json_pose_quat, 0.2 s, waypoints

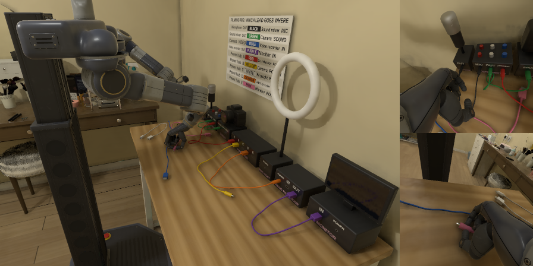R 316 112 -4, -13 -27 -96, -90 43 0, 1, tips 18 34 106, 19 57 108, 7 43 68, -10 40 61, -21 39 55. L 447 344 101, 11 -29 -95, -76 -64 11, 9, tips 17 -29 107, 18 -64 108, 6 -44 74, -10 -40 66, -21 -39 59. Base. Camera 131 -900 567, 27 87 -43, 96 -29 0
{"right": {"position": [0.316, 0.112, -0.004], "rotation": [0.128, 0.526, -0.837, 0.079], "gripper": 0.001, "thumb": [0.018, 0.034, 0.106], "index": [0.019, 0.057, 0.108], "middle": [0.007, 0.043, 0.068], "ring": [-0.010, 0.040, 0.061], "little": [-0.021, 0.039, 0.055]}, "left": {"position": [0.447, 0.344, 0.101], "rotation": [0.112, 0.899, -0.409, 0.111], "gripper": 0.009, "thumb": [0.017, -0.029, 0.107], "index": [0.018, -0.064, 0.108], "middle": [0.006, -0.044, 0.074], "ring": [-0.010, -0.040, 0.066], "little": [-0.021, -0.039, 0.059]}, "base": [0.000, 0.000, 0.000]}

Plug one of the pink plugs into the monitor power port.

{"right": {"position": [0.316, 0.111, 0.000], "gripper": 0.000, "thumb": [0.019, 0.044, 0.101], "index": [0.021, 0.047, 0.102], "middle": [0.007, 0.043, 0.065], "ring": [-0.010, 0.041, 0.059], "little": [-0.021, 0.040, 0.053]}, "left": {"thumb": [0.017, -0.030, 0.107], "middle": [0.006, -0.044, 0.075], "ring": [-0.010, -0.040, 0.065]}}
